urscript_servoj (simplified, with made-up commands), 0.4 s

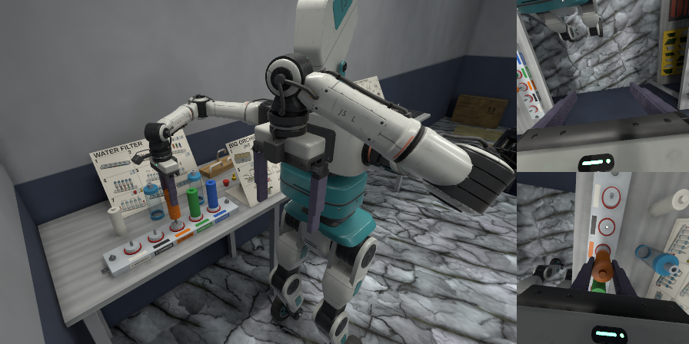R joints 92 69 -92 104 -89 90 35, 437 -365 960, 0 0 -100, 0 -100 0, 41. L joints 110 37 -74 98 112 -115 68, 406 170 1186, 0 0 -100, 0 100 0, 128. Torso joints 391. Base. Camera 739 470 1516, -58 -66 -48, -74 67 -2
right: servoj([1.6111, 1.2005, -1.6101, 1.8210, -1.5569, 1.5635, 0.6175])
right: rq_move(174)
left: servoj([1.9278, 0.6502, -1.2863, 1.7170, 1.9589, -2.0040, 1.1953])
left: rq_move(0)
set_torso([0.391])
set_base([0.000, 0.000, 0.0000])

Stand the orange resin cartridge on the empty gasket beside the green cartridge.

right: servoj([1.5967, 1.2010, -1.6147, 1.8224, -1.5675, 1.5466, 0.6185])
right: rq_move(194)
